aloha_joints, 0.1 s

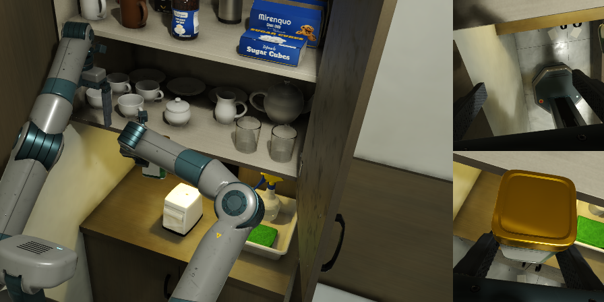R joints 133 16 -96 95 -86 78 70, 645 26 464, 63 12 -77, 18 -98 0, 73. L joints 146 -12 138 40 -146 -115 -17, 623 239 584, 0 0 -100, 0 -100 0, 128. Torso joints 726. Camera -364 -516 1313, 78 24 -57, 34 -94 7
[2.540, -0.209, 2.403, 0.693, -2.545, -2.006, -0.294, 1.00, 2.319, 0.280, -1.677, 1.655, -1.498, 1.360, 1.227, 0.57, 0.726]

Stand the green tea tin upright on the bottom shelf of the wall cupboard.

[2.540, -0.209, 2.403, 0.694, -2.545, -2.006, -0.294, 1.00, 2.403, 0.280, -1.663, 1.510, -1.430, 1.489, 1.172, 0.50, 0.726]
